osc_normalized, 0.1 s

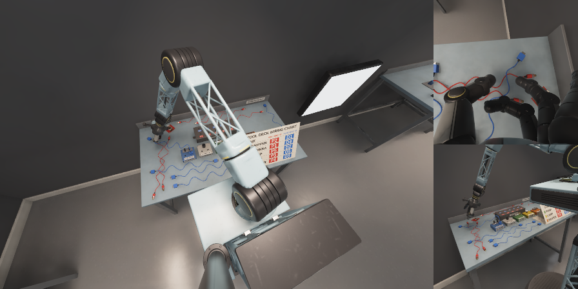R 783 357 986, 23 46 -86, 95 -29 9, 41, tips 0 -33 175, 30 126 155, 0 31 178, -30 -27 135. Camera 3 177 1893, 49 -21 -85, -40 -92 0

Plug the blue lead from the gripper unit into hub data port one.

[0.059, 0.042, -0.014, 0.050, 0.002, -0.074, 0.47, 0.000, 0.000, 0.000, 0.000, 0.000, 0.000, 0.000, 0.000, 0.000, 0.000, -0.001, -0.010]
